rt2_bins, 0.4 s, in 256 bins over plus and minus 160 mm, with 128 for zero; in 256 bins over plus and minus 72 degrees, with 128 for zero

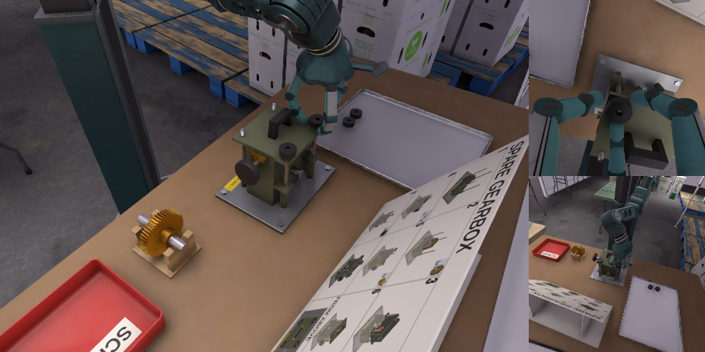R 333 -357 161, 1 0 -100, -86 -50 -1, 39, tips 0 -27 152, 25 14 152, -24 14 152. Base. Camera 120 -893 571, 14 69 -70, 98 -19 1

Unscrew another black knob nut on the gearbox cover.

0 127 127 128 128 129 120 174 128 127 128 127 128 129 129 127 129 128 128 128
